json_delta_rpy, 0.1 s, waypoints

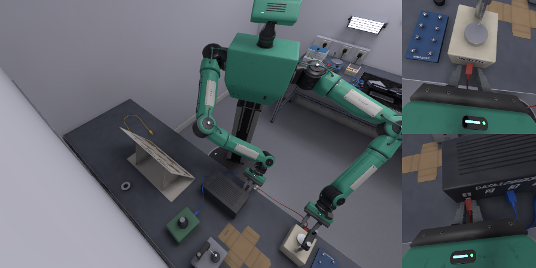R 525 109 892, 64 -26 -72, -37 -93 1, 15. L 613 422 892, 58 -25 -77, -39 -92 0, 36. Base. Camera 1034 32 1879, -62 -22 -75, -34 94 1

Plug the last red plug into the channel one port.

{"right": {"position": {"x": 9.3, "y": -4.0, "z": -0.1}, "rotation": {"roll": -0.3, "pitch": -0.8, "yaw": -0.2}, "grip": 0.00}, "left": {"position": {"x": 1.4, "y": -0.5, "z": -0.3}, "rotation": {"roll": -0.2, "pitch": -0.6, "yaw": 0.4}}, "base": {"forward": 0.3, "left": 0.4, "turn_left": 0.0}}
